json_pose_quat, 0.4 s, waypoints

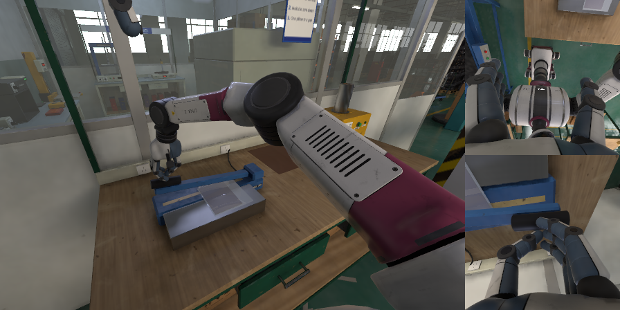R 736 -109 188, 26 13 -96, 0 99 14, 0, tips 0 -8 143, 23 0 145, 0 7 147, -23 2 146. L 389 9 586, 0 0 -100, 0 -100 0, 126, tips 0 76 145, 23 -74 147, 0 -74 147, -23 -74 147. Camera 138 -44 557, 77 -43 -47, -48 -87 0
{"right": {"position": [0.736, -0.109, 0.188], "rotation": [0.131, 0.010, 0.989, 0.069], "gripper": 0.000, "thumb": [0.000, -0.008, 0.143], "index": [0.023, 0.000, 0.145], "middle": [0.000, 0.007, 0.147], "ring": [-0.023, 0.002, 0.146]}, "left": {"position": [0.389, 0.009, 0.586], "rotation": [0.000, -1.000, 0.000, 0.000], "gripper": 0.126, "thumb": [0.000, 0.076, 0.145], "index": [0.023, -0.074, 0.147], "middle": [0.000, -0.074, 0.147], "ring": [-0.023, -0.074, 0.147]}}

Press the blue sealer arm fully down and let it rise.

{"right": {"position": [0.736, -0.107, 0.183], "rotation": [0.130, 0.009, 0.990, 0.062], "thumb": [0.000, 0.013, 0.131], "index": [0.023, -0.009, 0.140], "middle": [0.000, -0.007, 0.140], "ring": [-0.023, -0.009, 0.140]}, "left": {"position": [0.389, 0.009, 0.585]}}
